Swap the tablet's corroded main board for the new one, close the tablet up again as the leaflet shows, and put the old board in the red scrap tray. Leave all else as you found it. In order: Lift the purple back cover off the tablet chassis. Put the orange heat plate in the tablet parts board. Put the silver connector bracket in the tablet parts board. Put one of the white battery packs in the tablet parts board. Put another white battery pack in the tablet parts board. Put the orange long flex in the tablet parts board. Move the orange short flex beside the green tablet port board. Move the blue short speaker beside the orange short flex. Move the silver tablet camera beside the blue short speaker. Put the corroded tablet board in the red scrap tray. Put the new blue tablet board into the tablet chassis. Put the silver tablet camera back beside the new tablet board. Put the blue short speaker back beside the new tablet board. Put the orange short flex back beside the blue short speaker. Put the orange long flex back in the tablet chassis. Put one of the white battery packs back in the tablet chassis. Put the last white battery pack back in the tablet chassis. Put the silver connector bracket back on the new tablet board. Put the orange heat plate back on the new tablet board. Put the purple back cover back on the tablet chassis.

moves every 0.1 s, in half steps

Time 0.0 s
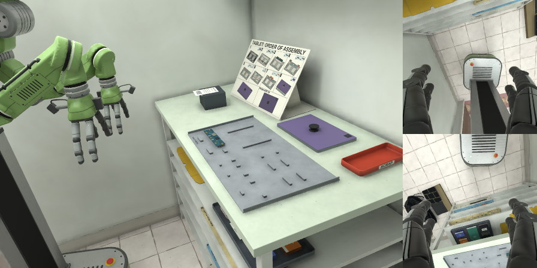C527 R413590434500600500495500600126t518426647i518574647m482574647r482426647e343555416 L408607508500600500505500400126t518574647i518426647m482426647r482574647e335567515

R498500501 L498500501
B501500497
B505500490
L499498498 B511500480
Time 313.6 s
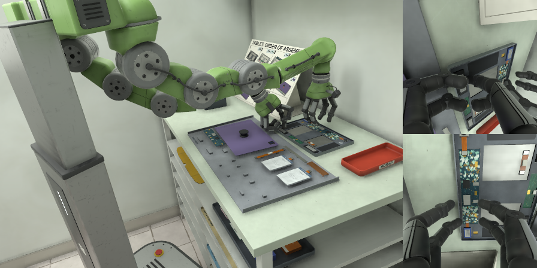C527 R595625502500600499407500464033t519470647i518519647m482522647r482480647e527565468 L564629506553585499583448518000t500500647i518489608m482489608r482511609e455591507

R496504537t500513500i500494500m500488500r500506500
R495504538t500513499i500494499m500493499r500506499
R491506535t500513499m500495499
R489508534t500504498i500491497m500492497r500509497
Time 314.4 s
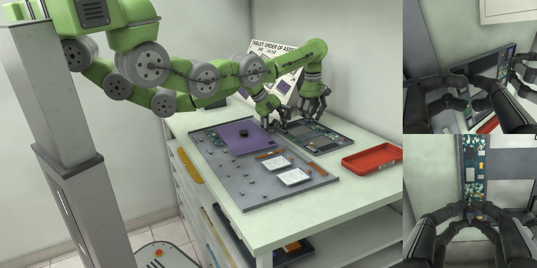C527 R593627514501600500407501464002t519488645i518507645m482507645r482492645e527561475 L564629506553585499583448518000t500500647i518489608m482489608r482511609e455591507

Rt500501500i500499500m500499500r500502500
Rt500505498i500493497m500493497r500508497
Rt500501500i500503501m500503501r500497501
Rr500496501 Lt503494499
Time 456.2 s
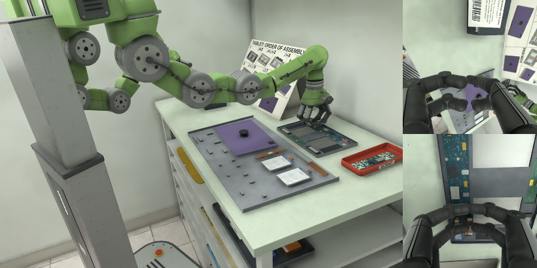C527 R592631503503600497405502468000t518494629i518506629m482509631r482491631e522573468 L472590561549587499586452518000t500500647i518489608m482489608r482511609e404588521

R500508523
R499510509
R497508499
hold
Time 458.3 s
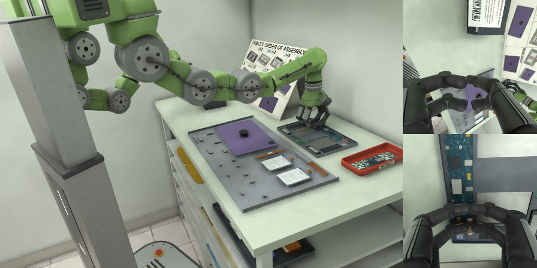C527 R592633505504600497405503468000t518494629i518506629m482509631r482491631e523572470 L472590561549587499586452518000t500500647i518489608m482489608r482511609e404588521

hold
R496500501
R497502499
hold
hold
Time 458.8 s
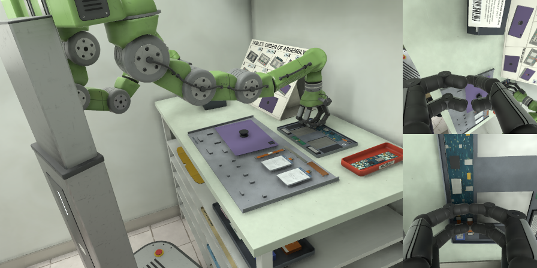C527 R592633506504600498405503468000t518494629i518506629m482509631r482491631e523572470 L472589561549587499586452518000t500500647i518489608m482489608r482511609e404588521

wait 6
R497504497
hold
hold
hold
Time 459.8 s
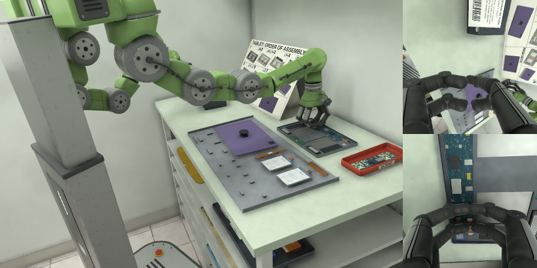C527 R592633505504600498405503468000t518494629i518506629m482509631r482491631e523572470 L472589561549587499586452518000t500500647i518489608m482489608r482511609e404588521

hold
R497502497
R497500497t500502499i500496498m500493496r500507496
Rt500499500i500501499m500497497r500503497
Rt500496501i500504501m500501499r500499499
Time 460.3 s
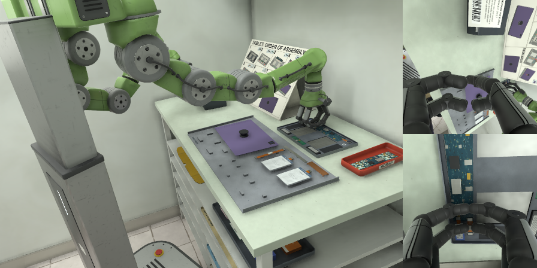C527 R592633505504600498405503468000t518493629i518506629m482509631r482490631e523572470 L472590561549587499586452518000t500500647i518489608m482489608r482511609e404588521

R497498499i500505502m500502500
R497496499t500497501r500498500
R497494499
R496494499i500501500r500499501
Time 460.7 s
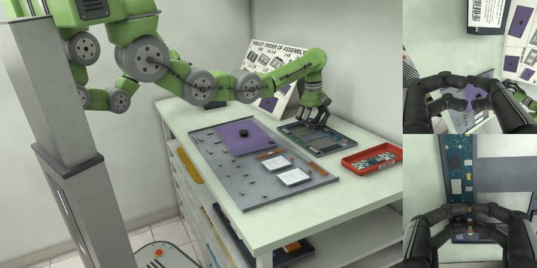C527 R592633505504600497405503468005t518489630i518510631m482511631r482489630e523572470 L472590561549587499586452518000t500500647i518489608m482489608r482511609e404588521

R496492499
R496492499
R497492499
hold
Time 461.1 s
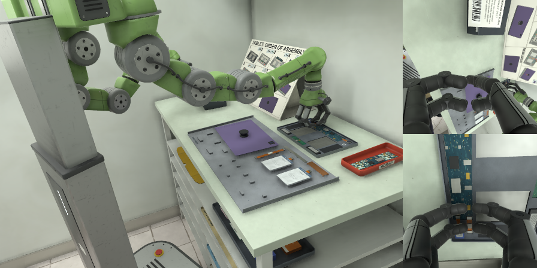C527 R592632505504600497405503468005t518489630i518511631m482511631r482489631e522572470 L472590561549587499586452518000t500500647i518489608m482489608r482511609e404588521

hold
hold
R497492497t500495500i500505500m500505500r500495500e502510499
R494484496
R488474490
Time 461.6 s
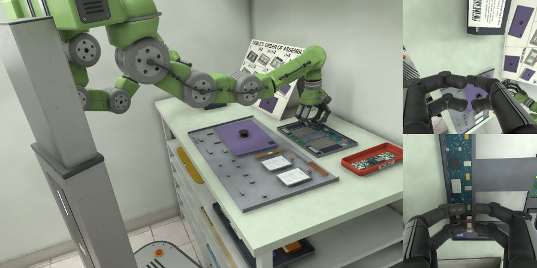C527 R592631505504600497405503468012t518486630i518514631m482514631r482486631e522574470 L472590561549587499586452518000t500500647i518489608m482489608r482511609e404589521

R479466482
R459478470501500502500
R445488460503500503500
R438496452
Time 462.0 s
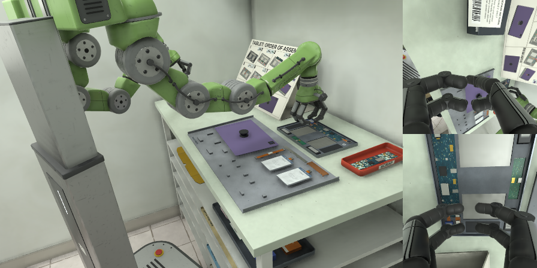C527 R585626500504600499405503468015t518484630i518516631m482516631r482484631e516580465 L472590561549587499586452518000t500500647i518489608m482489608r482511609e404588521

R437498448501498504500
R434500447
R433498450499500504500e447512464
R434498452500500506500e444498463
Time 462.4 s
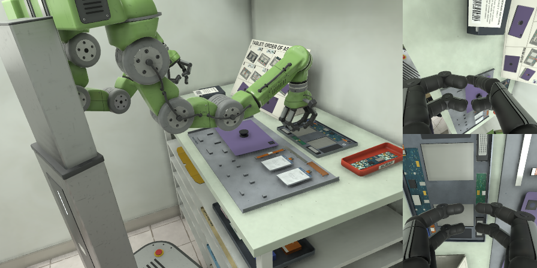C527 R572626490503600500405503468015t518484630i518516631m482516631r482484631e505588458 L472590561549587499586452518000t500500647i518489608m482489608r482511609e404588521

R434496454
R433500450501500504500
R433498450501500504500
R436496451
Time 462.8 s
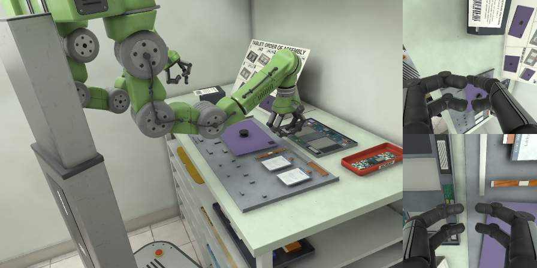C527 R559625480501600502405502468015t518484630i518516631m482516631r482484631e492589450 L472590561549587499586452518000t500500647i518489608m482489608r482511609e404588521

R435496455499498504500
R436498457502498506500
R438502457
R450514463
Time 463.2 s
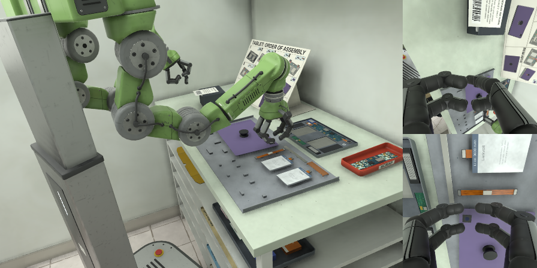C527 R546624471500600503406501467015t518484630i518516631m482516631r482484631e479589443 L472590561549587499586452518000t500500647i518489608m482489608r482511609e404588521

R466526472
R481526481
R490520489
R494510494
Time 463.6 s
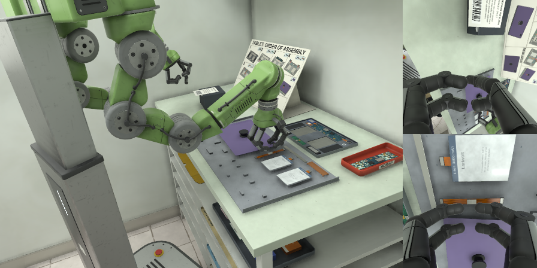C527 R541629467499600503406500467015t518484630i518516631m482516631r482484631e474593441 L472590561549587499586452518000t500500647i518489608m482489608r482511609e404588521

hold
hold
hold
hold
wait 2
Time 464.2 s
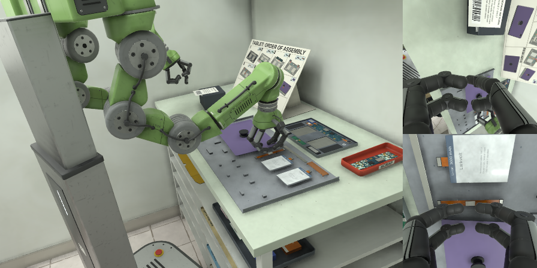C527 R541629467499600503406500467015t518484630i518516631m482516631r482484631e474593440 L472590561549587499586452518000t500500647i518489608m482489608r482511609e404588521

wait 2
R497500499
R497502499
R497504499
R497504499
R497504499
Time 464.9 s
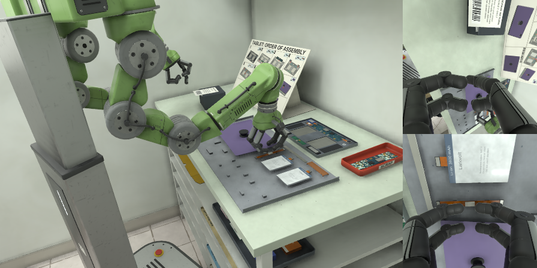C527 R540630467499600503406500467015t518484630i518516631m482516631r482484631e474593440 L472590561549587499586452518000t500500647i518489608m482489608r482511609e404588521

R499504498
R499504498
hold
hold
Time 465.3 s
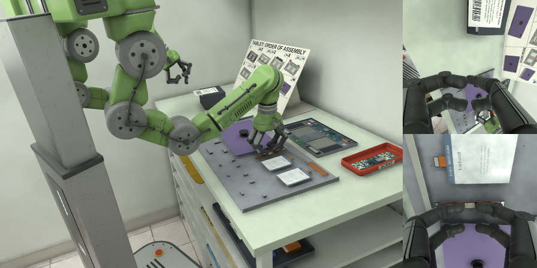C527 R540631467499600503406500467015t518484630i518516631m482516631r482484631e474594440 L472590561549587499586452518000t500500647i518489608m482489608r482511609e404588521

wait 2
R497500499
R497502499
R497504499
hold
R498500501
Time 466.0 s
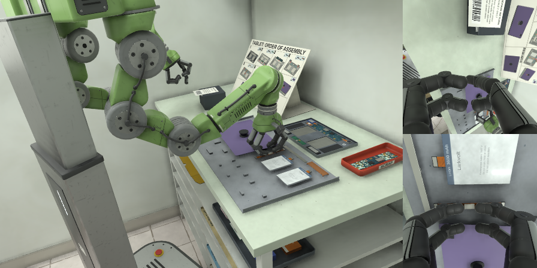C527 R540632467499600503406500467015t518484630i518516631m482516631r482484631e473595440 L472590561549587499586452518000t500500647i518489608m482489608r482511609e404588521

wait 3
Rt500506500i500495500m500495500r500506500
hold
Ri500495500m500495500
Rt500499500i500499500m500495500r500506500
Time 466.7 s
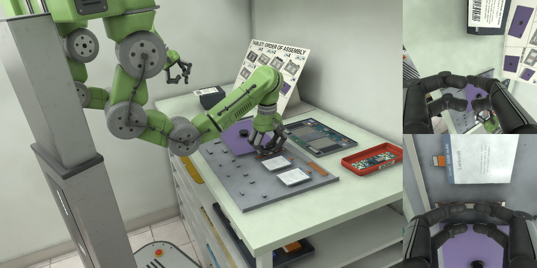C527 R540632467499600503406500467010t518488631i518514632m482512631r482489631e473595440 L472590561549587499586452518000t500500647i518489608m482489608r482511609e404588521

Ri500499499m500495500r500506500
Rm500495500
Rt500501499i500498499m500499499r500501499
Rt500503498i500495497m500497497r500503497
Rt500506497i500491496m500494496r500507495
Ri500490495m500493496
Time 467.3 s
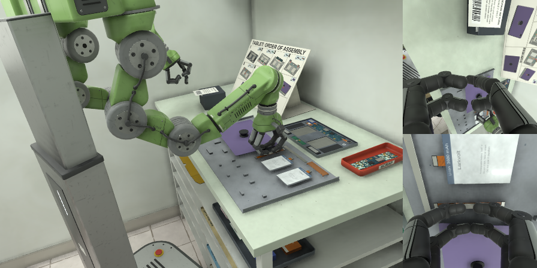C527 R540632467499600503406500467010t518487631i518513631m482507629r482494630e473595440 L472590561549587499586452518000t500500647i518489608m482489608r482511609e404588521

Rt500507497r500507496
hold
hold
Ri500489494
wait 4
R499500498
hold
hold
R499496498
R499488498
R503478501
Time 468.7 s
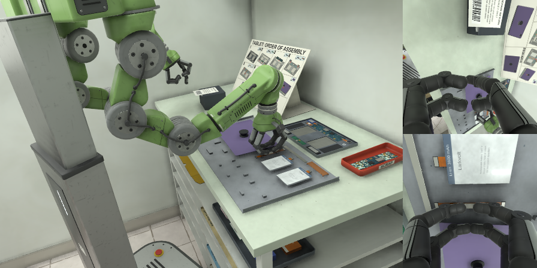C527 R540631467499600503406500467009t518487632i518513631m482506629r482495629e473594440 L472590561549587499586452518000t500500647i518489608m482489608r482511609e404588521

R510472505
R527478516
R544490527
R551498530
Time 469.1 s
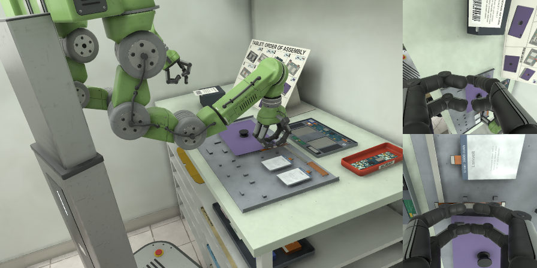C527 R546627470498600503406499467009t518487632i518513631m482506629r482495629e480591443 L472589561549587499586452518000t500500647i518489608m482489608r482511609e404588521

R553500530
R554500532
R554500532501502497500
R552498532
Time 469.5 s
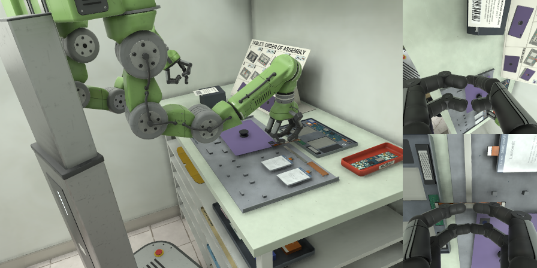C527 R557628476498600503406499467009t518487632i518513631m482506629r482495629e491590448 L472590561549587499586452518000t500500647i518489608m482489608r482511609e404588521

R552498532
R552498532
R553498530
R553498530
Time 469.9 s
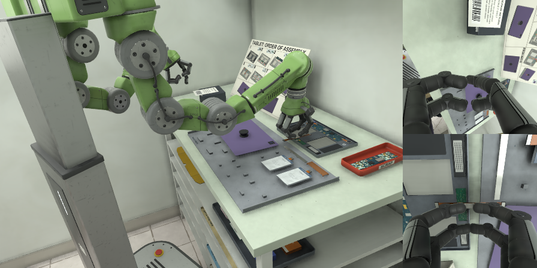C527 R569628483498600503405499468009t518487632i518513631m482506629r482495629e502587453 L472590561549587499586452518000t500500647i518489608m482489608r482511609e404588521

R553500530
R553500530
R548500527
R537508521501502497500
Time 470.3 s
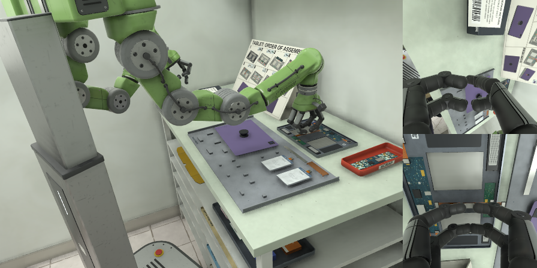C527 R580628489498600503405499468009t518487632i518513631m482506629r482495629e512582458 L472590561549587499586452518000t500500647i518489608m482489608r482511609e404588521

R522518513
R508520505
R501516502
hold
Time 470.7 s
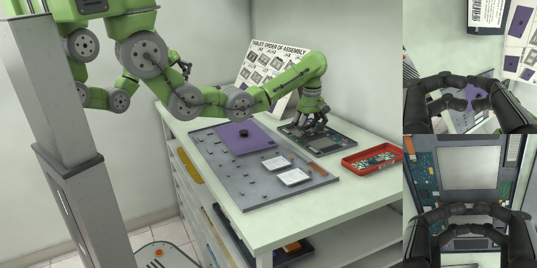C527 R583632491499600503405500468009t518487632i518513631m482506629r482495629e515582459 L472589561549587499586452518000t500500647i518489608m482489608r482511609e404588521

hold
hold
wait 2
Rt500507495i500490495m500493497
R497500499501500497500
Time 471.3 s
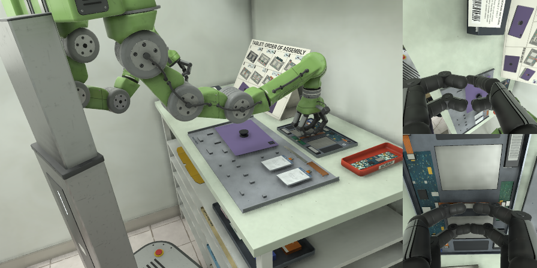C527 R583632491499600503405500468009t518487632i518513631m482506629r482495630e514582459 L472590561549587499586452518000t500500647i518489608m482489608r482511609e404588521

hold
R498500501501500497500
R498498501501500497500
R497500499501500497500
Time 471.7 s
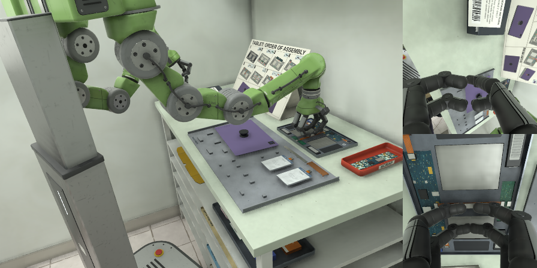C527 R583633491501600504405502468009t518487631i518513632m482506630r482494630e513584459 L472590561549587499586452518000t500500647i518489608m482489608r482511609e404588521

R497500499
hold
R497498499499498498500
hold
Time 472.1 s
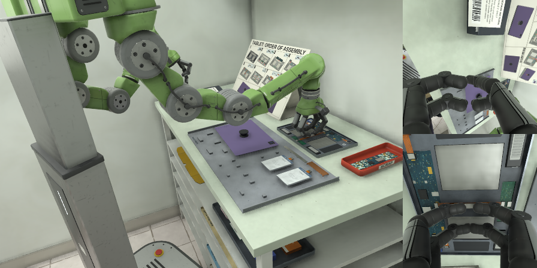C527 R583633491502600504405503468009t518487631i518513632m482506630r482494630e513584458 L472590561549587499586452518000t500500647i518489608m482489608r482511609e404588521

hold
R500500500
R500500500501502502500
hold
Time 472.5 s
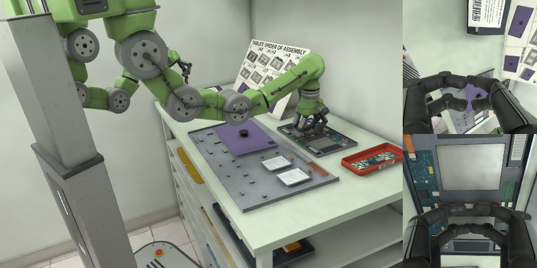C527 R583633491502600504405503468009t518487631i518513632m482506630r482494630e513584458 L472590561549587499586452518000t500500647i518489608m482489608r482511609e404588521

R499500498499500503500
hold
hold
R497500499
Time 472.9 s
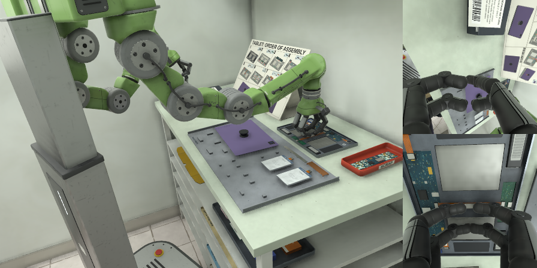C527 R583633491500600503405501468009t518487631i518513632m482506630r482494630e514583459 L472590561549587499586452518000t500500647i518489608m482489608r482511609e404588521

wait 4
Rt500503498i500495497m500497498r500504498
Rt500500501i500499500m500499500r500501500
Rt500499500i500501500m500501500r500499500
Rt500498500i500502500m500502500r500498500
Rt500497499i500503500m500502499r500498499
Rt500496500i500504500m500503500r500497500
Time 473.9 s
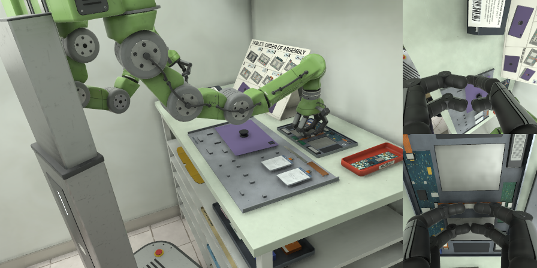C527 R583633491500600503405501468013t518485631i518514631m482508630r482492630e514583459 L472590561549587499586452518000t500500647i518489608m482489608r482511609e404588521

Rt500498499m500507500r500493500
Rt500499500i500501500
Rt500501500m500505501
Rt500501500i500499499r500497501
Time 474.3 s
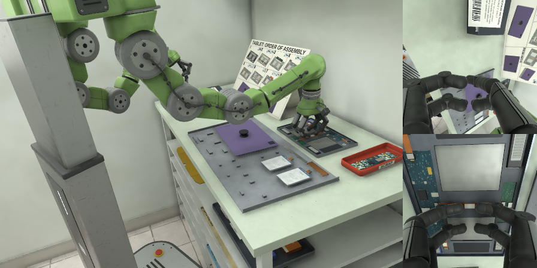C527 R583633491500600503405501468017t518483631i518517631m482514630r482486630e514583459 L472589561549587499586452518000t500500647i518489608m482489608r482511609e404588521

hold
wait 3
R497496499
R497494499
R497490499
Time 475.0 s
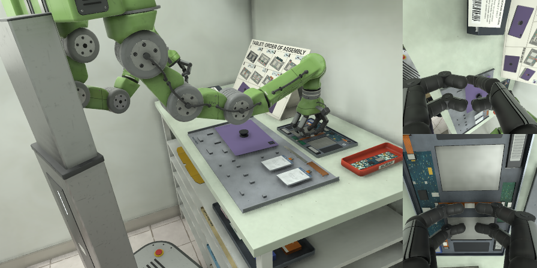C527 R583633491500600503405501468015t518484631i518516631m482515631r482485631e514583459 L472590561549587499586452518000t500500647i518489608m482489608r482511609e404588521

R498488501
R496488501
hold
hold
hold
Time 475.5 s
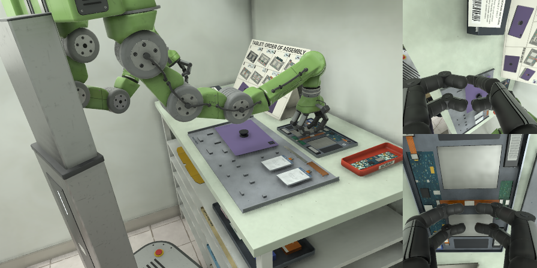C527 R583631491500600503405501468015t518484631i518516631m482515631r482485631e514583459 L472590561549587499586452518000t500500647i518489608m482489608r482511609e404588521

R497490497e503506501
R494478494
R486460486
R476450475
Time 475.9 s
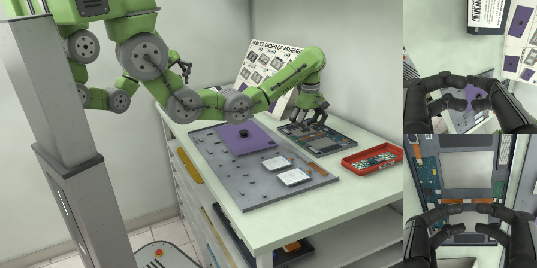C527 R582626489501600504405502468015t518484631i518516631m482515631r482485631e513583458 L473590561549587499586452518000t500500647i518489608m482489608r482511609e404588521

R464462458498500501500
R452478445
R446490439497500503500
R441492436497498503500
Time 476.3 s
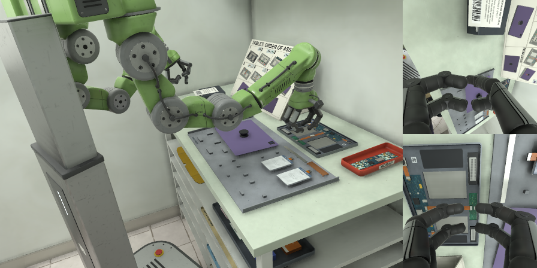C527 R572621478501600503405502468015t518484631i518516631m482515631r482485631e505585452 L472589561549587499586452518000t500500647i518489608m482489608r482511609e404588521

R440494434
R440494434496500501500
R443494436495500504500
R446494439
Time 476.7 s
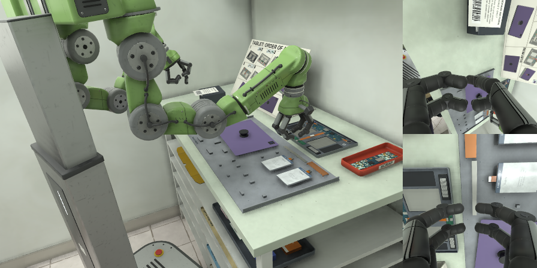C527 R560620465500600501405501467015t518484631i518516631m482515631r482485631e493585445 L472589561549587499586452518000t500500647i518489608m482489608r482511609e404588521

R449494442497498503500
R453496447
R464496460
R476498475
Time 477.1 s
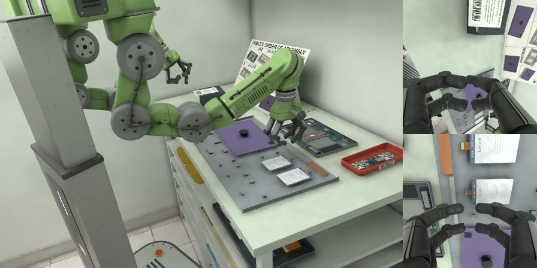C527 R552619456500600500406500467015t518484631i518516631m482515631r482485631e483584440 L472589561549587499586452518000t500500647i518489608m482489608r482511609e404588521

R489498487
hold
hold
hold
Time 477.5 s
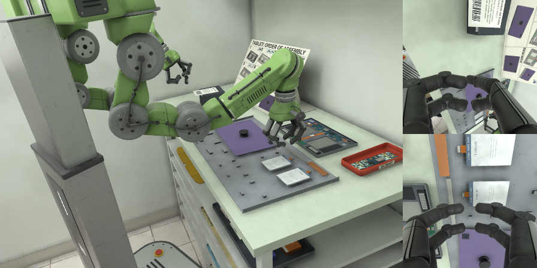C527 R552619455499600500406499467015t518484631i518516631m482515631r482485631e482584440 L472590561549587499586452518000t500500647i518489608m482489608r482511609e404588521

hold
Rt500494506i500506506m500507506r500493506
Rt500477516i500524516m500525516r500475516
Rt500456517i500539517m500540517r500460517
Rt500455510i500546510m500546510r500454510
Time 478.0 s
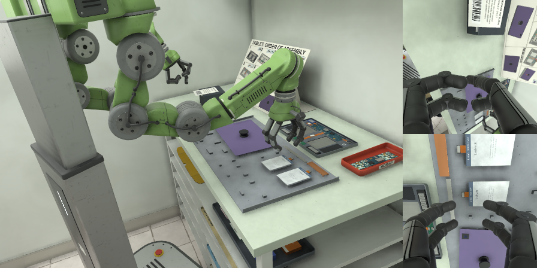C527 R552619455499600500406499467058t519462646i518537646m482537646r482463646e482584440 L472589561549587499586452518000t500500647i518489608m482489608r482511609e404588521

Rt500466501
Rt500482498i500522498m500522498r500479498
Rt500492498r500490498
hold
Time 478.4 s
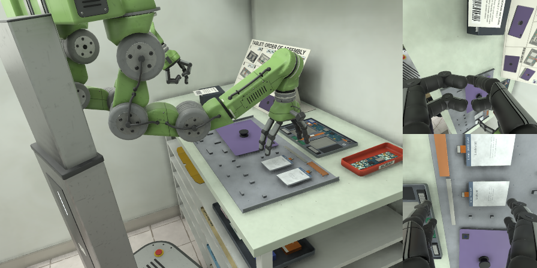C527 R552619455499600500406499467126t519427647i518573647m482573647r482428648e482583440 L472590561549587499586452518000t500500647i518489608m482489608r482511609e404588521

R497498499t500505499i500498499m500498499r500501499
R494500494t500511500i500491500m500491500r500508500
R488500490t500514500i500489500m500489500r500511500
R481504481t500510500i500489500m500489500r500511500
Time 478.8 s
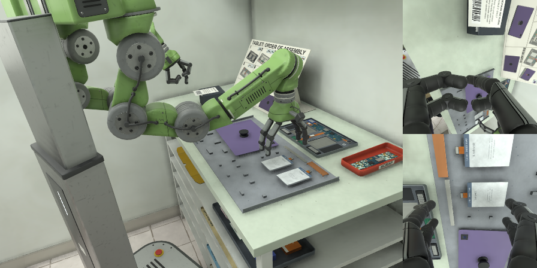C527 R551619454499600500406499467112t519437647i518566647m482566647r482434647e481584439 L472590561549587499586452518000t500500647i518489608m482489608r482511609e404588521

R479504476t500506499i500489499m500490499r500510499
R475506473t500503499i500489499m500490499r500510499
R475508473t500504500i500489500m500489500r500510500
R479510478t500505500i500488500m500488500r500512500
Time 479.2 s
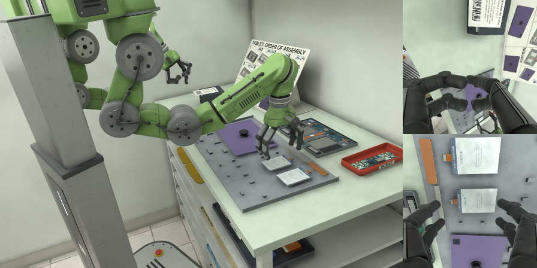C527 R546621449500600500406500467092t519444646i518552646m482553646r482447647e476585437 L472589561549587499586452518000t500500647i518489608m482489608r482511609e404588521

R485510482t500507500i500494500m500495500r500505500
R490510489t500508500i500495500m500495500r500504500
R491512493t500509500m500497500r500503500
R494508496t500499501i500494500m500494500r500506500
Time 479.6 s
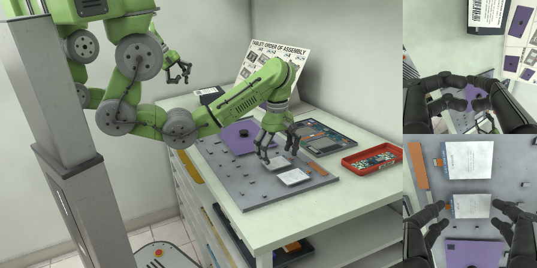C527 R544623446499600500406499467075t519453646i518545647m482546647r482454647e473587437 L472590561549587499586452518000t500500647i518489608m482489608r482511609e404588521

R497506499t500498500i500499500m500498500r500502500
Rt500502500r500501500
R500500500i500496500m500496500r500504500
R497500499t500502500i500501500m500501500r500499500
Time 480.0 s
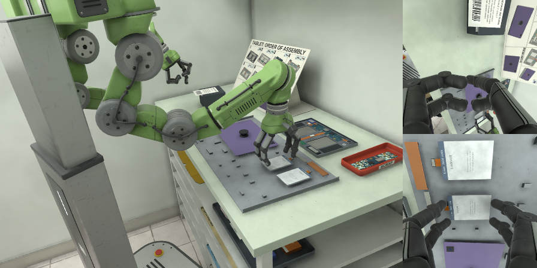C527 R544624446499600500406499467072t519455647i518543647m482543647r482457647e473588437 L472590561549587499586452518000t500500647i518489608m482489608r482511609e404588521

Rt500502500i500498500m500498500r500502500
Ri500502500m500502500r500498500
hold
Rt500498500i500504500m500504500r500497500
R500500500t500498500m500503500
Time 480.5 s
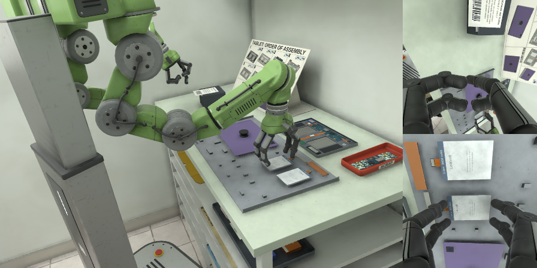C527 R544624446499600500406499467072t519456647i518544647m482544647r482456647e473588437 L472590561549587499586452518000t500500647i518489608m482489608r482511609e404588521

R500502500499502498500
R500504500
R500506500
R500506500
